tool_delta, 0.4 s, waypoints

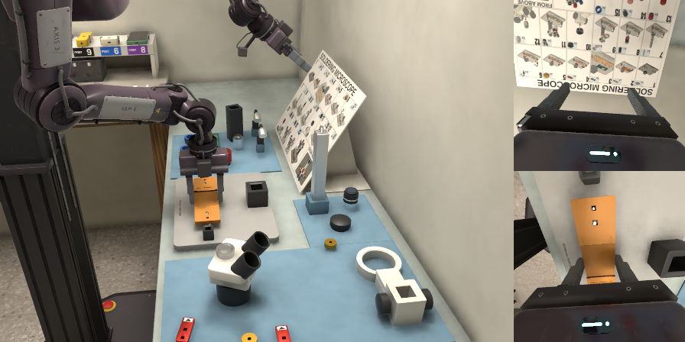R -128 615 964, 0 100 -6, 99 1 13, 57. L 120 371 1279, 74 67 10, -13 0 99, 110. Base. Camera 655, 0 49 87, 100 1 0

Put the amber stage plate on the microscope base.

R501500504500500500488 L500500500 B500500500
